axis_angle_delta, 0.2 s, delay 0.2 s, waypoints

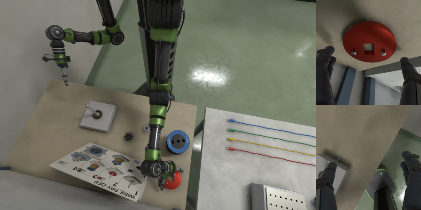R 474 -235 1066, 34 -6 -94, -45 -88 -11, 126, tips 0 -75 146, 12 74 147, -12 74 147. L 481 637 900, 17 42 -89, -97 25 -6, 126, tips 0 75 145, 12 -74 147, -12 -74 147. Base. Camera 489 556 1836, -29 -27 -92, -67 74 -1

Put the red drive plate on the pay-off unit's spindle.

right position: 0.0 -0.1 0.0; rotation: 0.77 0.01 0.64 0.4; thumb: 0.0 0.0 0.0; index: 0.0 0.0 0.0; middle: 0.0 0.0 0.0
left position: 0.1 0.2 -2.2; rotation: 0.10 -0.99 0.08 0.6
base: 0.0 0.0 0.0
